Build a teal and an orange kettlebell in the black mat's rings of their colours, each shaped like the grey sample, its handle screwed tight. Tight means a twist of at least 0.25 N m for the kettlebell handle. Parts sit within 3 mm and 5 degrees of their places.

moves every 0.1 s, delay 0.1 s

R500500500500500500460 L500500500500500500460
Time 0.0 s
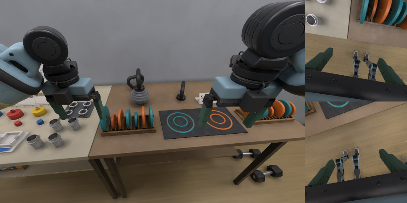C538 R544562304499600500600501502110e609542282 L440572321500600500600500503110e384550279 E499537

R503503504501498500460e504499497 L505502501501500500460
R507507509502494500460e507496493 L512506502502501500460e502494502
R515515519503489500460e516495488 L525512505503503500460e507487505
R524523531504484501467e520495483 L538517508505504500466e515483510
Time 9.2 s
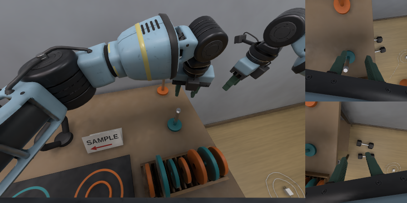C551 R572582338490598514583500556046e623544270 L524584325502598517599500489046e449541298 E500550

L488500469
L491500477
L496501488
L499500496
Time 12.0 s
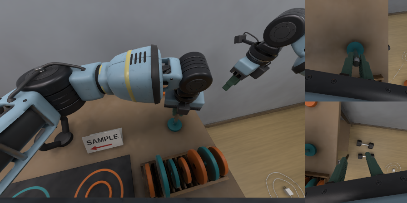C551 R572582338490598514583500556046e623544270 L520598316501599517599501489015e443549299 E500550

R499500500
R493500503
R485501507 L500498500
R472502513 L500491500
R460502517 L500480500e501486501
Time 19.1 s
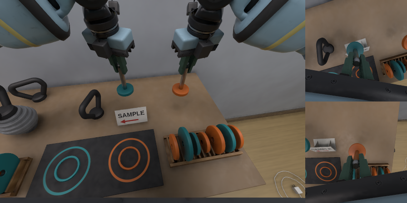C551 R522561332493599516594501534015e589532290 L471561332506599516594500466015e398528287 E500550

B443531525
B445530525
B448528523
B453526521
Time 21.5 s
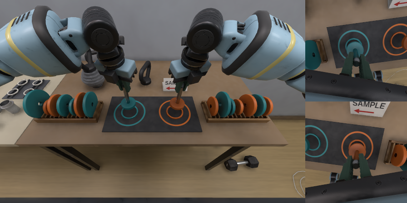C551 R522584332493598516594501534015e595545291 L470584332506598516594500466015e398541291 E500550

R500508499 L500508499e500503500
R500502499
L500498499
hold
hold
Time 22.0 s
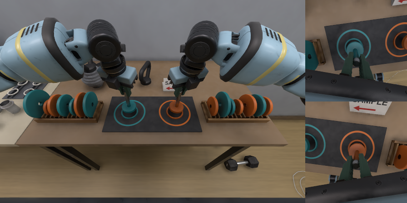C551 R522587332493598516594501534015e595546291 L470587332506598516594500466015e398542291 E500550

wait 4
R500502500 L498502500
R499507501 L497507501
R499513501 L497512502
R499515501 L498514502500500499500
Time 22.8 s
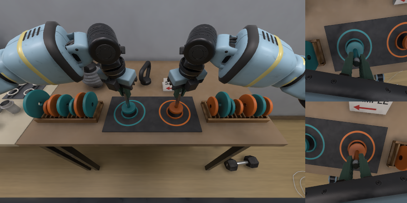C551 R522591332493598516594501534015e595548291 L470590332506598516594500466015e397544291 E500550

R500512500 L499512500
R500508499 L500509499
R500504500 L500506499
R500502500 L500504499
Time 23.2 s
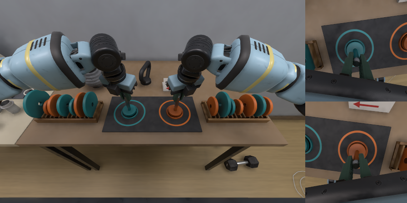C551 R522595333493598516594501534015e595550291 L469596333506598516594500466015e397547291 E500550

L499501500
R500501499500500500523 L500501500500500500522
hold
hold
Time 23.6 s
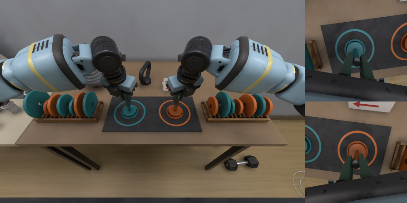C551 R522596333493598516594501534015e595551291 L469596333506598516594500466032e397547291 E500550

hold
hold
hold
hold
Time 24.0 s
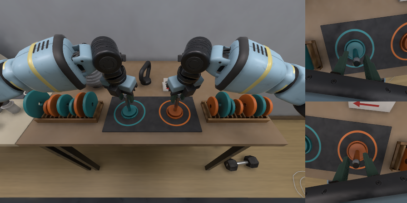C551 R522596333493598516594501534038e595551291 L469596333506598516594500466037e397547291 E500550

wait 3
R500498500 L500498500
R500491500 L500491500
R501481500500500500486 L499481500500500500486
R504470500501500500500 L496470499501499500500e497483499
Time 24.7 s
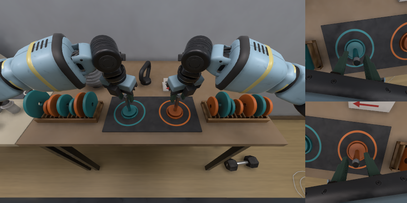C551 R522593333493598516594501534038e595549291 L469594333506598516594500466037e397545291 E500550

R510465499502502501500e509481497 L490465498502498499500e491480495
R524474497503504501500 L476474496504495499500
R537487495505506501500 L464487493507493498500
R547496494506507501500 L454496491508492498500
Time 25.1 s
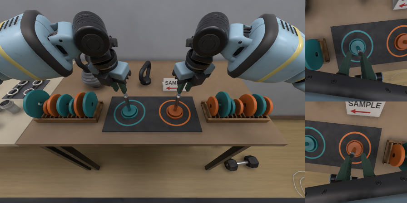C551 R530581332493598520595501530024e604544287 L462582331507597522596500471023e387540285 E500550

R553499493506508502500 L448498490508491498500
R555499493506508502500e545500461 L445499490508491498500
R556500492506507501500 L445500490508491498500
R555501492506507500500 L446506490508491499500e462504451
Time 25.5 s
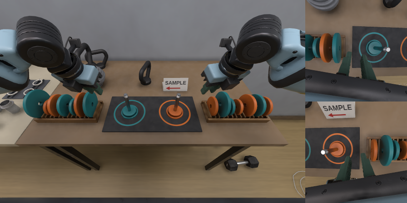C551 R553580329493595531598501519024e623544270 L439581327506593535599500484023e368542267 E500550

R555504493505507500500 L448512490508492500500e468502450
R553510493505507500500 L454520491508492500500e475506453
R550519493506507500500 L461525493507492499500
R543526494506507500500 L475521495505495500500
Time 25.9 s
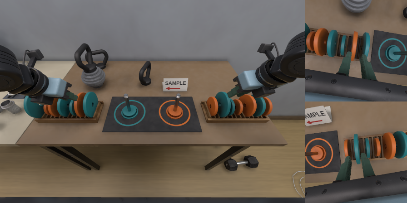C551 R577585326497592539600500508024e636546250 L417588323502588547600500497023e356546247 E500550

R535527496505506500500 L487511497
R522519498503504500500 L495504499501499500500
R510509499
hold
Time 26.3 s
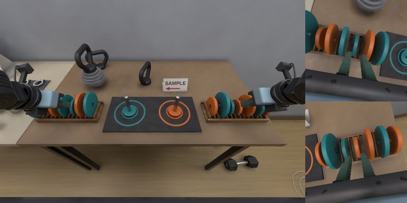C551 R589594324500589545600500501024e639547240 L412592322500586550600500500023e355546243 E500550

hold
hold
hold
R500500500 L498506505
L496514510
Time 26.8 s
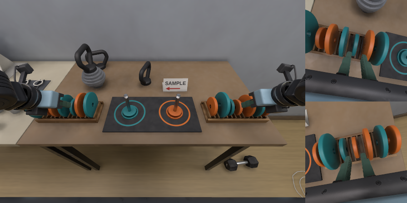C551 R590594324500589545600500500024e640547240 L412593322500586550600500500023e355546243 E500550

L496520513
L498522514
L499520512
L500515509500500500477
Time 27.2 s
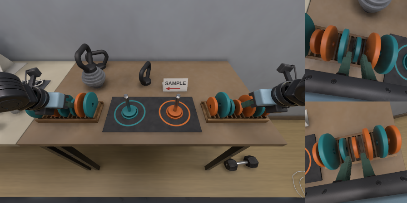C551 R590594324500589545600500500024e640547240 L410601328500587550600500500023e356549247 E500550

L500508505
hold
hold
hold
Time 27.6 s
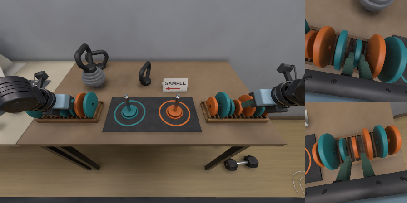C551 R590594324500589545600500500024e639547240 L410604330500586550600500500013e357550248 E500550

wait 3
L499499500
L499491500
L499480500
L499463501501500500500
L500451500501499498500
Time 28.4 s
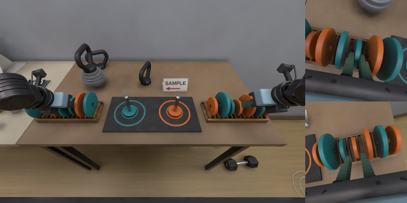C551 R590594324500589545600500500024e640547240 L410599329501587549600499500013e356548247 E500550

L504446500502498492500
L509448500504497485500e494486488
L518460499505496479500
L527475499505495475500
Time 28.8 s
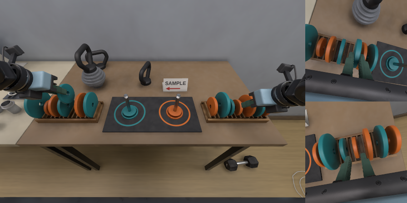C551 R590594324500589545600500500024e640547240 L413577329513584553599483503013e355543243 E500550

L534489499506495473500
L539498499506495473500
L542501498506495473500
L542501498506495473500
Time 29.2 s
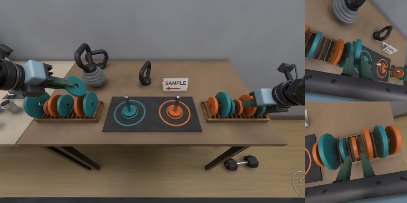C551 R590594324500589545600500500024e640547240 L429574329539569561584446508013e354545241 E500550

L542502498505495473500
L543502498505495474500
L542502497505495475500
L539502497505496476500
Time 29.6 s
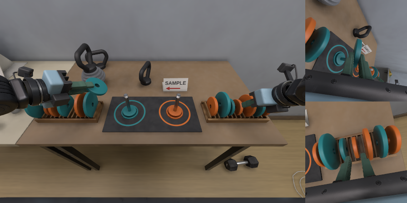C551 R590594324500589545600500500024e640547240 L447575329556545570556418508013e356552244 E500550

L536502497505497477500
L534502497505497477500
L531504498505496476500
L523509499505496477500e523562494
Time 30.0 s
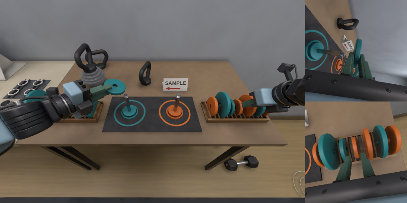C551 R590594324500589545600500501024e640547240 L462576328563519575524403504013e363573248 E500550

L514514499504496481500e523556485
L506514499502497488500e518542483
L501510499501499495500e512525485
L500505500501500498500e506513491
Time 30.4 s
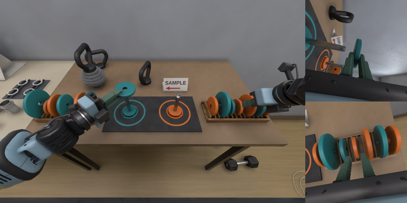C551 R590593324500589545600500500024e640547240 L467582327562501579501400501013e370590241 E500550

Le504506496
hold
hold
hold
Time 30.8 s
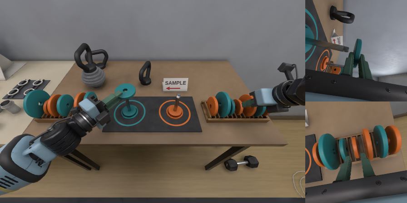C551 R590594324500589545600500500024e640547240 L467583328562501579500400501013e371592240 E500550

hold
R500506505 L499502500
R500513509 L498506501
R499520512 L498509502e505511492
R499522513 L498510502e507513491
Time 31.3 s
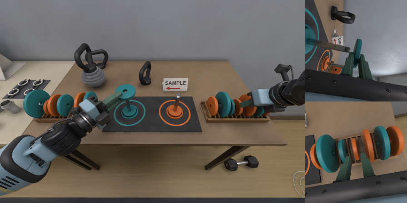C551 R590598327500589545600500500024e639549243 L467585328562500579500400500013e372594239 E500550

R500518509 L499513500e508514489
R500511505501500500476 L500516500e510516488
R500505502 L500522500500499500500
L500526500499499501500
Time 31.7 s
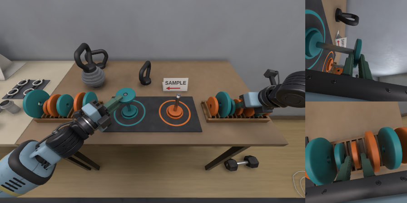C551 R590604330500589546600500500014e638551245 L466592328562501579500400501013e375600234 E500550

L500526500498500502500
R500500500 L500523500498501502540
L500515500498500501540
R500499500 L500507500499500500535
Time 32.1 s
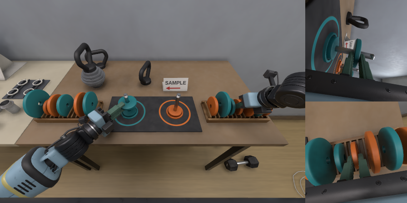C551 R590604330500589546600500500013e638551245 L466602328562505579503400504029e377602232 E500550

R500491500 L500502499500500500500
R500480500 L500500499
R499463501500500501500
R496451500501501503500e501486500 L499499499
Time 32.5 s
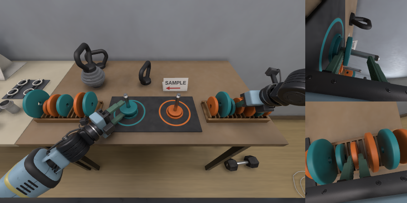C551 R590599330500589545600500500013e638549245 L466603328561506579504400504057e377602231 E500550

R489446500502502509500e501486499 L496499494
R482450500504504515500e502489496 L491499489
R472463499505505520500e503494494 L488499484
R463477498506505524500e502499494 L485497483500500500467
